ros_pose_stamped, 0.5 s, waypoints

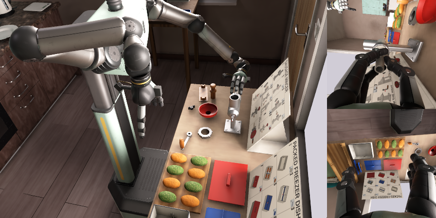R 310 -453 475, 0 0 -100, 0 100 0, 126, tips 0 -75 145, 23 74 147, 0 74 147, -23 74 147. L 563 115 141, -9 -100 2, 0 -2 -100, 13, tips 0 13 145, 23 6 143, 0 -18 148, -23 7 142. Base. Camera 613 -1111 1154, -26 69 -67, 96 25 -11
right_pose: {position: {x: 0.3099, y: -0.4527, z: 0.4749}, orientation: {x: 0.000, y: -1.000, z: 0.000, w: 0.001}}
right_gripper: {position: 0.1261}
right_thumb: {thumb_x: 0.0000, thumb_y: -0.0753, thumb_z: 0.1451}
right_index: {index_x: 0.0230, index_y: 0.0736, index_z: 0.1467}
right_middle: {middle_x: 0.0000, middle_y: 0.0736, middle_z: 0.1467}
right_ring: {ring_x: -0.0230, ring_y: 0.0736, ring_z: 0.1467}
left_pose: {position: {x: 0.5627, y: 0.1155, z: 0.1413}, orientation: {x: -0.030, y: -0.698, z: 0.715, w: 0.030}}
left_gripper: {position: 0.0125}
left_thumb: {thumb_x: 0.0000, thumb_y: 0.0127, thumb_z: 0.1454}
left_index: {index_x: 0.0230, index_y: 0.0060, index_z: 0.1427}
left_middle: {middle_x: 0.0000, middle_y: -0.0175, middle_z: 0.1478}
left_ring: {ring_x: -0.0230, ring_y: 0.0066, ring_z: 0.1424}
base: {forward: 0.0000, left: 0.0000, turn_left: 0.000}

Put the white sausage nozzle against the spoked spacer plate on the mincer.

right_pose: {position: {x: 0.3100, y: -0.4522, z: 0.4751}, orientation: {x: 0.000, y: -1.000, z: 0.000, w: 0.000}}
left_pose: {position: {x: 0.5625, y: 0.1146, z: 0.1413}, orientation: {x: -0.030, y: -0.698, z: 0.715, w: 0.030}}
left_gripper: {position: 0.0181}
left_thumb: {thumb_x: 0.0000, thumb_y: 0.0163, thumb_z: 0.1457}
left_index: {index_x: 0.0230, index_y: 0.0022, index_z: 0.1439}
left_middle: {middle_x: 0.0000, middle_y: -0.0203, middle_z: 0.1480}
left_ring: {ring_x: -0.0230, ring_y: 0.0027, ring_z: 0.1435}
